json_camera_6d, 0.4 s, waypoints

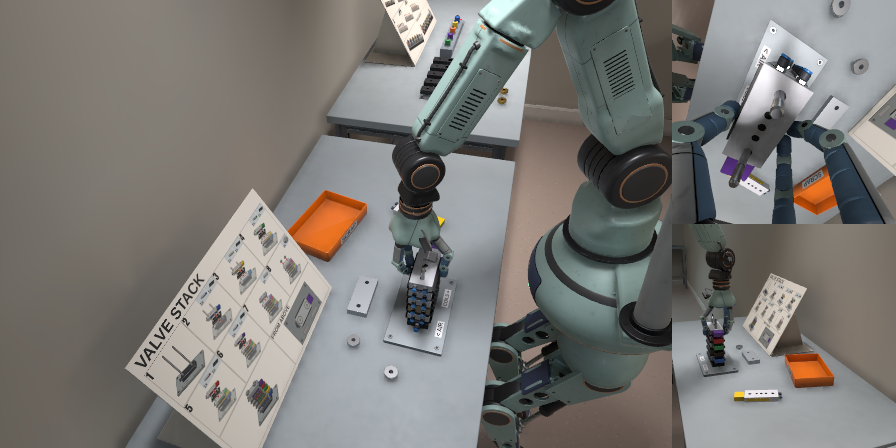R 153 82 1002, 6 73 68, -95 -17 28, 40, tips 0 -62 147, 10 6 147, -10 6 147. Base. Camera 887, -6 -73 -68
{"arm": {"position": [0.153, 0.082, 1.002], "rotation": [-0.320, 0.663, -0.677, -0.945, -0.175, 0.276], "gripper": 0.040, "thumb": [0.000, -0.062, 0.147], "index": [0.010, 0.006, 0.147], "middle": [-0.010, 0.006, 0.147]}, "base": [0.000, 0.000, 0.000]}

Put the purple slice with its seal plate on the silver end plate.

{"arm": {"position": [0.153, 0.082, 1.002], "rotation": [-0.319, 0.667, -0.673, -0.945, -0.170, 0.280], "gripper": 0.023, "thumb": [0.000, -0.057, 0.147], "index": [0.006, 0.004, 0.146], "middle": [-0.008, 0.004, 0.147]}, "base": [0.000, 0.000, 0.000]}
